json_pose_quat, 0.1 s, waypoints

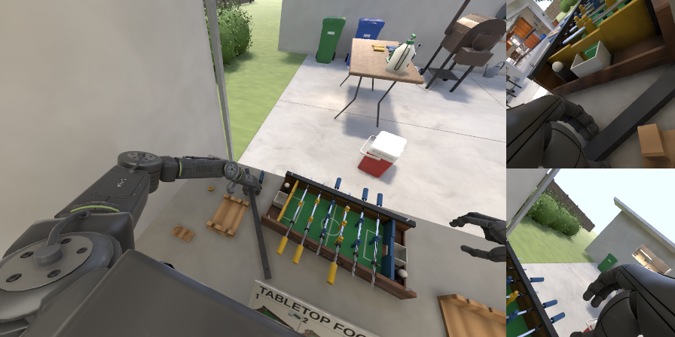R 426 -362 296, 38 14 -91, 86 32 41, 38, tips 12 14 105, 20 64 105, 5 65 105, -8 34 56, -18 33 50. L 532 194 14, 0 0 -100, -50 87 0, 34, tips 13 -16 105, 20 -62 105, 5 -62 106, -8 -34 53, -18 -32 48. Base. Camera 126 28 682, 62 24 -75, 36 -93 0
{"right": {"position": [0.426, -0.362, 0.296], "rotation": [0.118, 0.560, 0.802, 0.171], "gripper": 0.038, "thumb": [0.012, 0.014, 0.105], "index": [0.020, 0.064, 0.105], "middle": [0.005, 0.065, 0.105], "ring": [-0.008, 0.034, 0.056], "little": [-0.018, 0.033, 0.050]}, "left": {"position": [0.532, 0.194, 0.014], "rotation": [0.000, -0.257, 0.966, 0.001], "gripper": 0.034, "thumb": [0.013, -0.016, 0.105], "index": [0.020, -0.062, 0.105], "middle": [0.005, -0.062, 0.106], "ring": [-0.008, -0.034, 0.053], "little": [-0.018, -0.032, 0.048]}, "base": [0.000, 0.000, 0.000]}

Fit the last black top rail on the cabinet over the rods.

{"right": {"position": [0.426, -0.361, 0.296], "gripper": 0.037, "middle": [0.005, 0.064, 0.105], "ring": [-0.008, 0.034, 0.055], "little": [-0.017, 0.033, 0.050]}, "left": {"position": [0.532, 0.194, 0.034], "rotation": [0.002, -0.257, 0.966, 0.001], "thumb": [0.013, -0.015, 0.105], "ring": [-0.008, -0.034, 0.056], "little": [-0.018, -0.032, 0.049]}}
